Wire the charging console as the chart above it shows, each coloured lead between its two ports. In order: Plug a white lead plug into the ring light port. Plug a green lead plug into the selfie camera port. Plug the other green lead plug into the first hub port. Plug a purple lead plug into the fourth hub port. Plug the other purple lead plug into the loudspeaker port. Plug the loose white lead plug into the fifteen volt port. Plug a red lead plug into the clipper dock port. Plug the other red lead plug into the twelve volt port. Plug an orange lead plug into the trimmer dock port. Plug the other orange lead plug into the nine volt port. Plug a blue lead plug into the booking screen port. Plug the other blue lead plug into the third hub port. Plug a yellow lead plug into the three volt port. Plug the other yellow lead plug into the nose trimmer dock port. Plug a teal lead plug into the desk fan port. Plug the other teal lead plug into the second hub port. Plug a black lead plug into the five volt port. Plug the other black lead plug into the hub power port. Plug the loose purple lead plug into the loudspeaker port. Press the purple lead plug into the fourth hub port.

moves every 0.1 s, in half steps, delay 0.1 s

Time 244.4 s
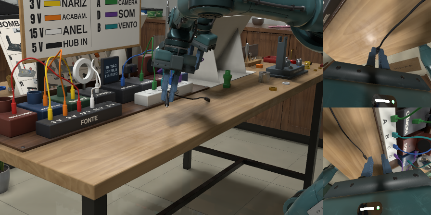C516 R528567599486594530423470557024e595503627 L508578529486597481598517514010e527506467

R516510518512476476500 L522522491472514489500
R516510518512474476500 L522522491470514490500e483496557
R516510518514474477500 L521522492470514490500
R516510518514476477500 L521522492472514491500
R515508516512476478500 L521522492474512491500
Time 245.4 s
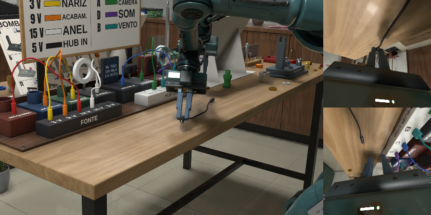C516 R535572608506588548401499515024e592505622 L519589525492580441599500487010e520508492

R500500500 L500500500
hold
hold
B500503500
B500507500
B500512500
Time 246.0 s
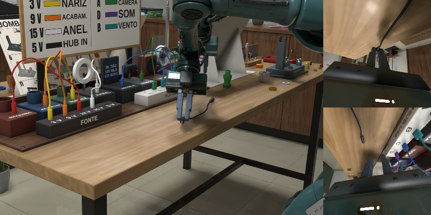C516 R535572608506587548401499515024e592505622 L519589524492580440599500486010e520508492

B500517500
R500500500 B500521500
B500525500
B500528500
B500532500
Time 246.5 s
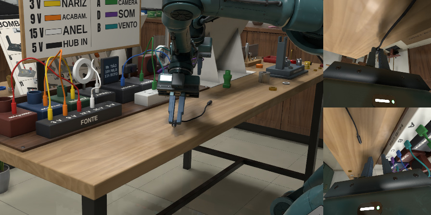C516 R529572599506587548401499515024e586505614 L512589515492580440599500486010e514508484

B500534500
B500536500
B500537499
B500537499
B500537500
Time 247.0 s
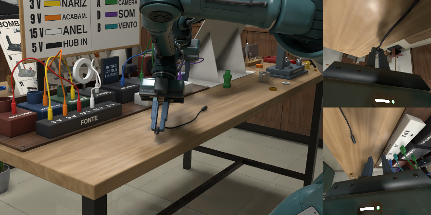C516 R518572583507587548401499515024e576505599 L501589500492580440599500486010e503508469

B500536500
B500534500
B500532500
B500529500
B500526500
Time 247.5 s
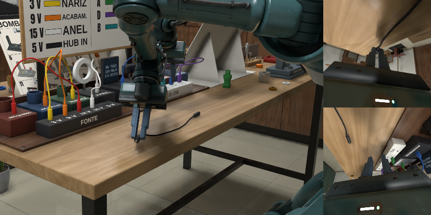C516 R507572568507587548401499515024e564505583 L490589485492580440599500486010e492508453

B500523500
B500519500
B500514500
B500509500
hold
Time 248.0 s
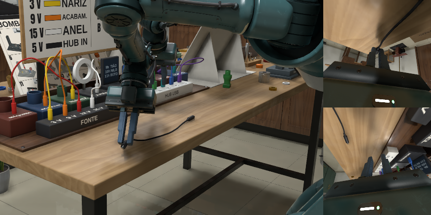C516 R501572560507587548401499515024e558505574 L484589476492580440599500486010e486508444

hold
hold
hold
L500500500
hold
hold
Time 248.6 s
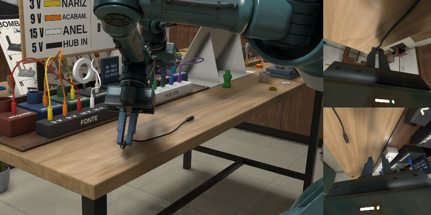C516 R501572559506587548401499515024e557505573 L484589476492580440599500486010e485508443

R487534506
R477566513
R481560512
R488534508
R492518502
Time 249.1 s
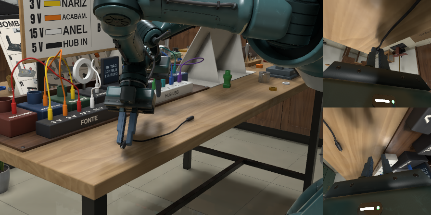C516 R497583561507587548401500515024e556512571 L484589476492580440599500486010e485508443

R497510503
hold
R500502500
hold
R500500500
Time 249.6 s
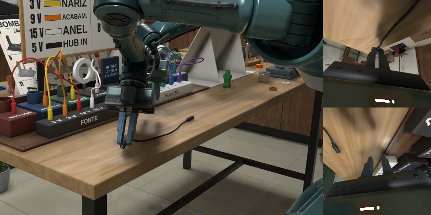C516 R496585562507587548401499515024e555513570 L484589476492580440599500486010e485508443

R506498498502502499500
R534500488502514499500
R566500476500526500500
R579500473500532500500
R581500470500534500500
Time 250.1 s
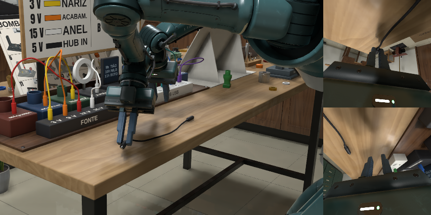C516 R506585559513587548404499527024e556512572 L484589476492580440599500486010e485508443

R577500471499532498500
R569500473499528498500
R551500481502522499500
R532500489502514499500
R517500493499506498500
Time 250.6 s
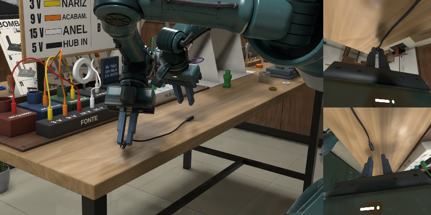C516 R523585552524587544413498550024e559511579 L484589476492580440599500486010e485508443

R507500496
R504500499500502500500
R502500499500502500500
hold
hold
R502520499507500496500
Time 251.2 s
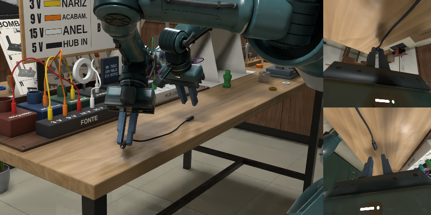C516 R525585552525587543415499552024e559512579 L484589476492580440599500486010e485508443

R504540499514498492500
R504546499514498492500
R504538499510500493500
R504530499
R502524499502500499500
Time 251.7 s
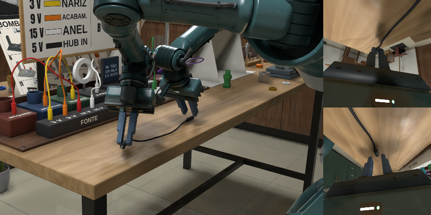C516 R526593551530581551414500551024e556518573 L484589476492580440599500486010e485508443

R500518500
R500510500
R500506500
R500506500500500500476
hold
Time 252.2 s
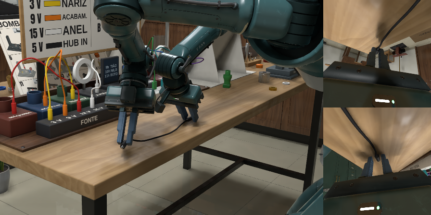C516 R526597551530580552414499552024e556520571 L484589476492580440599500486010e485508443

hold
hold
hold
hold
R499474502 L500484500
R499440502 L500468500
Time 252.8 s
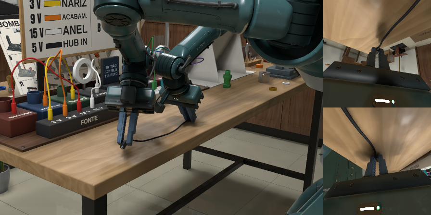C516 R526597551531580552414499552011e556520571 L484589476492580440599500486010e485508443

R500414500 L500448500
R501410498e504426501 L500436500
R500408500e507418496 L501424502
R500412500e509418489 L498420501
R501432502e510438493 L498434501
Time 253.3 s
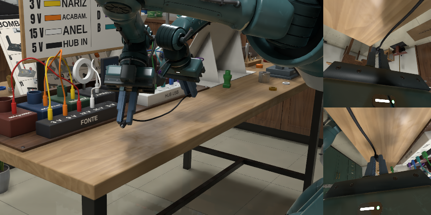C516 R526576551530580552414499551011e557504573 L484575476492580440599500486010e487501439

R500454500 L500454500
R500478500 L500478500
hold
L500500500
R498500501
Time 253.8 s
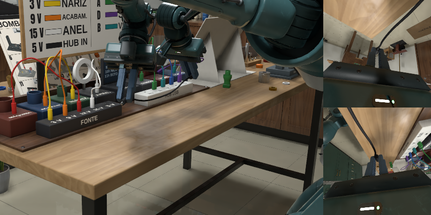C516 R526565551530580552414499552011e559495572 L484564476492580440599500486010e488497437

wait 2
B500499500
B500495500
B500490500
B500486500
B500481500
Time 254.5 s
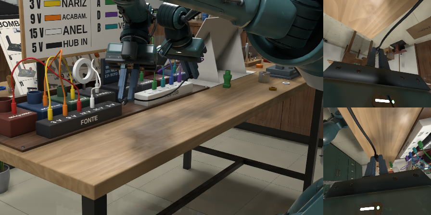C516 R527565553530580552414499551011e560495574 L485564478492580440599500486010e489497439

B500477500
B500473500
B500470500
B500467500
B500465500
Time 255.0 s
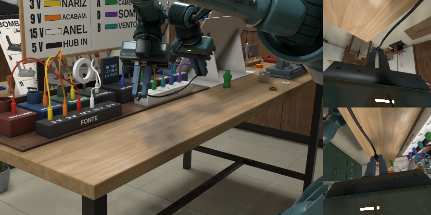C516 R534565563530580552414499552011e568495584 L493564488492580440599500486010e496497449

B500464500
B499463500
B499463500
B500464500
B500465500
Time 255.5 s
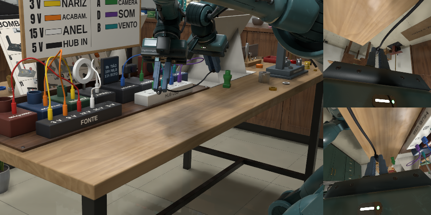C516 R546565579530580552414499552011e579495600 L504564504492580440599500486010e508497465

B500466500
B500469500
B500472500
B500476500
B500480500
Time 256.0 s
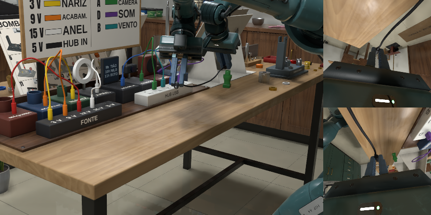C516 R556565594530580552414499552011e590495615 L515564519492580440599500486010e518497480

B500485500
B500489500
B500494500
hold
hold
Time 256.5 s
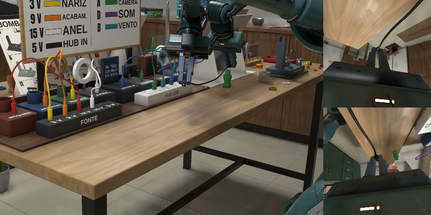C516 R561565600530580552414499552011e594495621 L519564525492580440599500486010e523497486

R482498497497508511500 L488498503512494505500
R467496495493518525500 L477496507523488508500
R463494494492522529500 L473496508526486511500
R461494495492520529500 L474496510526486511500
R461494495492520529500 L474494510528486511500
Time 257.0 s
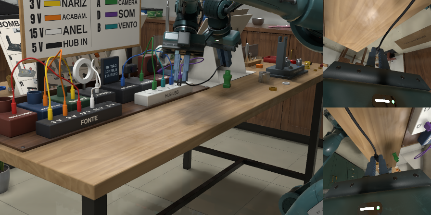C516 R555564599524586546421490560011e595494622 L515563526491586450600506494010e524497480

R460496493492520529500 L471494508528486511500
R460496493492520529500 L472496510526486511500
R458496493492520529500 L474496510526486511500
R458496493492520529500 L474496510526486511500
R458494493492520529500 L472494510528486511500
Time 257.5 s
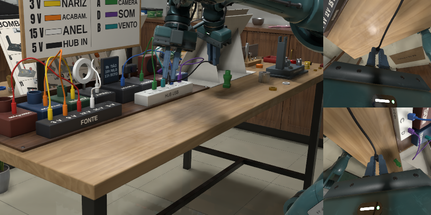C516 R544563597507593536439475575011e596493624 L508562528487595472598516510010e527499470

R457494494492520529500 L472496512528486511500
R458496491491520528500 L474496512526486511500
R458496491492520529500 L475496514526486511500
R456494492492520529500 L472496512526486511500
R457494494492520529500 L472496512528486511500
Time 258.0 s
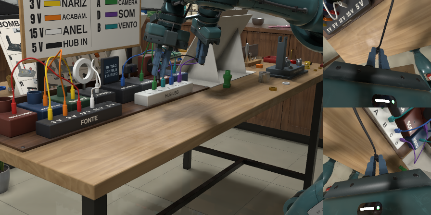C516 R532562595487595529463468587011e597493625 L500561532480598494594521528010e530503462

R457496494492520529500 L470494513528486511500
R457500494492520529500 L470494513526486511500
R457506494492520529500 L470494513526486511500
R454510493492520529500 L473494514528486511500
R454512493492520529500 L472494512528486511500
